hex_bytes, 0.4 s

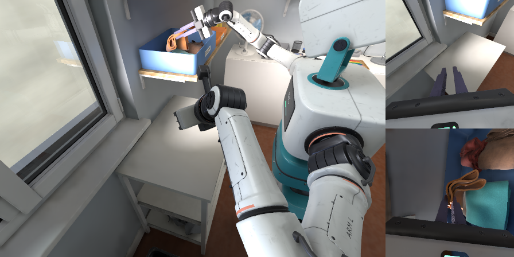R -82 275 1020, -85 42 32, 39 91 -16, 10. L -34 378 473, -36 67 65, 88 0 48, 20. Base. Camera 1545, -2 66 75, 100 2 0

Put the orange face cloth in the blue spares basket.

7B98557D078485882AF50800800800800800800D78800800800
